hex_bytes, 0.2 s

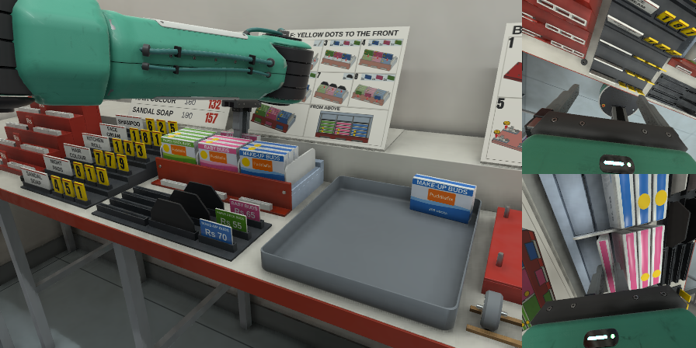R -67 284 971, -11 98 -17, -52 -20 -83, 18. L -584 124 996, 0 100 0, 95 0 -33, 110. Base. Camera 1226, -2 38 93, 100 5 0

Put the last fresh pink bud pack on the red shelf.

7FE7FB804800800800B3A800800800800800800000800800800
